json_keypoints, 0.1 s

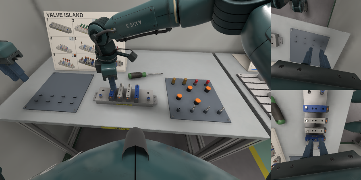R 444 93 90, -1 0 -100, -98 -18 1, 19. L 415 411 155, 0 0 -100, 7 100 0, 24. Base. Head 0 48. Camera 108 0 429, 67 0 -74, 0 -100 0
{"right": {"points": [445.0, 92.2, 209.8, 463.5, 96.3, 89.6, 424.9, 89.3, 89.9]}, "left": {"points": [414.4, 411.0, 275.2, 416.3, 432.5, 155.2, 413.1, 388.5, 155.3]}, "base": [0.0, 0.0, 0.000], "head": [0.000, 0.838]}

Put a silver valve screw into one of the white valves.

{"right": {"points": [437.2, 56.6, 215.8, 453.0, 67.0, 95.6, 419.4, 46.6, 95.9]}, "left": {"points": [414.5, 410.7, 275.3, 416.4, 432.3, 155.2, 413.2, 388.3, 155.3]}, "base": [0.0, 0.2, 0.000]}
